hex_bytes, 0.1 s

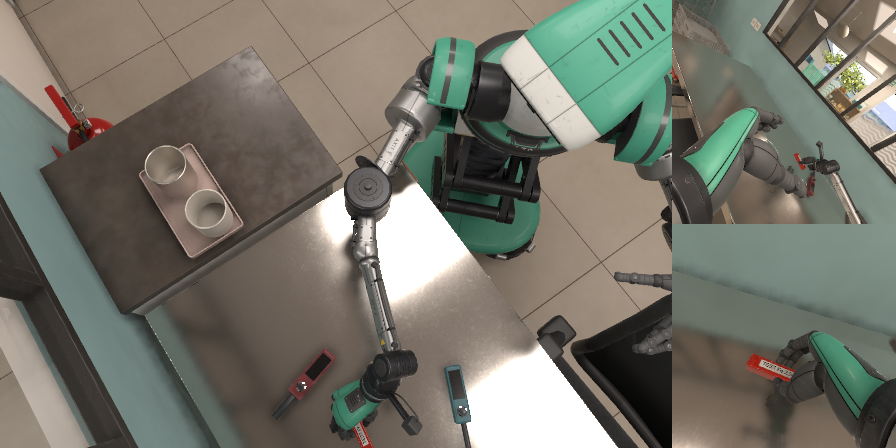R 35 1189 -110, 14 94 -33, -91 0 -41, 19, tips 15 31 124, 24 65 125, 6 65 125, -10 41 57, -21 39 53. L 480 913 93, -97 18 -17, -18 -2 98, 96, tips 15 12 123, 21 -106 124, 4 -106 125, -13 -107 122, -28 -104 102. Camera 1194, -1 97 26, 100 1 0

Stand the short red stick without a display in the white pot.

8257FB781800800800F47800800800800800800800800800800800800800800800800800800800800800000800800800800800800800800800800800800800800800
